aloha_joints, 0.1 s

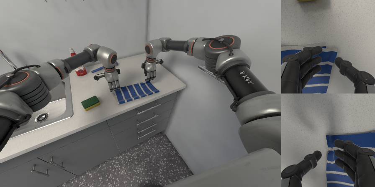R joints 98 26 -119 51 -71 64 12, 750 -250 199, 20 3 -98, -97 -16 -20, 26, tips 0 -23 145, 23 21 147, 0 21 147, -23 21 146. L joints 89 2 -94 44 -97 80 53, 709 2 201, 20 3 -98, 97 16 20, 26, tips 0 23 145, 23 -21 147, 0 -21 147, -23 -21 147. Torso joints 725. Base. Camera 128 -22 682, 68 -19 -71, -27 -96 0
[1.551, 0.030, -1.635, 0.774, -1.700, 1.388, 0.931, 0.21, 0.000, 0.023, 0.145, 0.023, -0.021, 0.147, 0.000, -0.021, 0.147, -0.023, -0.021, 0.147, 1.711, 0.459, -2.071, 0.892, -1.233, 1.125, 0.203, 0.21, 0.000, -0.023, 0.145, 0.023, 0.021, 0.147, 0.000, 0.021, 0.147, -0.023, 0.021, 0.146, 0.725, 0.000, 0.000, 0.000]

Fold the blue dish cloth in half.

[1.571, 0.038, -1.609, 0.790, -1.649, 1.462, 0.927, 0.21, 0.000, 0.023, 0.145, 0.023, -0.021, 0.147, 0.000, -0.021, 0.147, -0.023, -0.021, 0.147, 1.749, 0.473, -2.071, 0.918, -1.214, 1.214, 0.205, 0.21, 0.000, -0.023, 0.145, 0.023, 0.021, 0.147, 0.000, 0.021, 0.146, -0.023, 0.021, 0.147, 0.725, 0.000, 0.000, 0.000]
